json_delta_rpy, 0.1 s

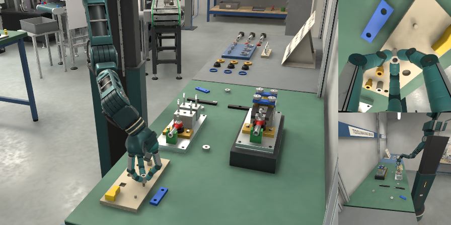R 492 272 53, 0 0 -100, -8 -100 0, 11, tips 0 -14 152, 12 7 152, -13 7 152. Base. Camera 1375 529 699, -89 -18 -43, -19 98 -2

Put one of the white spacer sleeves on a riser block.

{"arm": {"position": {"x": -16.9, "y": 3.9, "z": 11.3}, "rotation": {"roll": 0.0, "pitch": 0.2, "yaw": 1.7}, "grip": 0.00}}
